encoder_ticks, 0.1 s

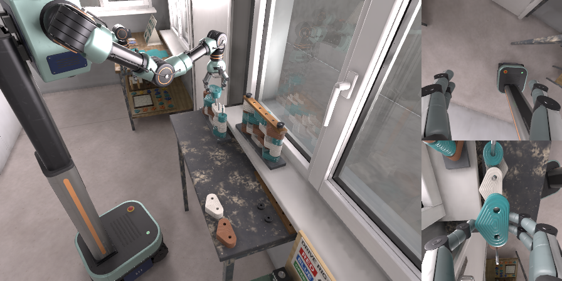R joints 46 -5 59 -3 -105 -155, 638 -195 215, 0 1 -100, -92 38 0, 52, tips 0 -35 145, 12 34 146, -12 34 147. L joints 5 23 112 25 -115 99, 424 327 176, 0 0 -100, 0 -100 0, 126, tips 0 75 145, 12 -74 147, -12 -74 147. Torso joints 945. Base. Camera -112 -1030 782, 51 59 -62, 76 -65 0
2576,1996,2719,2015,850,284,52,0,-35,145,12,34,146,-12,34,147,2104,2307,3323,2335,740,3177,126,0,75,145,12,-74,147,-12,-74,147,945,0,0,2048

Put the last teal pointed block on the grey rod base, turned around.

2575,1996,2715,2015,856,284,37,0,-12,139,12,16,142,-12,16,143,2104,2308,3323,2336,740,3177,126,0,75,145,12,-74,147,-12,-74,147,945,0,0,2048
